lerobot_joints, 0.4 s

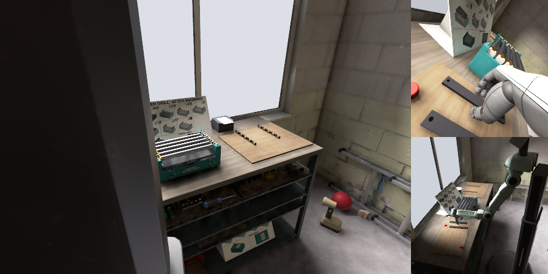R joints -20 22 69 -37 -91 89, 638 70 29, 0 0 -100, 35 -94 0, 38, tips 19 28 149, 30 84 150, 9 85 150, -14 49 79. Torso joints 697. Base. Camera -275 -129 633, 88 -16 -44, -18 -98 -1
{"j1.pos": -19.7, "j2.pos": 21.8, "j3.pos": 69.5, "j4.pos": -36.9, "j5.pos": -90.5, "j6.pos": 88.9, "grip.pos": 33, "thumb_x.pos": 19.0, "thumb_y.pos": 27.7, "thumb_z.pos": 148.6, "index_x.pos": 30.3, "index_y.pos": 84.1, "index_z.pos": 150.4, "middle_x.pos": 8.6, "middle_y.pos": 85.2, "middle_z.pos": 150.2, "ring_x.pos": -13.7, "ring_y.pos": 48.7, "ring_z.pos": 79.4, "t1.pos": 697.4, "forward.pos": 0.0, "left.pos": 0.0, "turn_left.pos": 0.0}

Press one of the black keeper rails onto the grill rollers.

{"j1.pos": -19.5, "j2.pos": 22.0, "j3.pos": 68.3, "j4.pos": -36.9, "j5.pos": -89.6, "j6.pos": 89.3, "grip.pos": 33, "thumb_x.pos": 19.2, "thumb_y.pos": 27.7, "thumb_z.pos": 148.6, "index_x.pos": 31.2, "index_y.pos": 84.9, "index_z.pos": 150.3, "middle_x.pos": 8.5, "middle_y.pos": 85.3, "middle_z.pos": 150.2, "ring_x.pos": -13.7, "ring_y.pos": 48.7, "ring_z.pos": 79.3, "t1.pos": 697.3, "forward.pos": 0.0, "left.pos": 0.0, "turn_left.pos": 0.0}
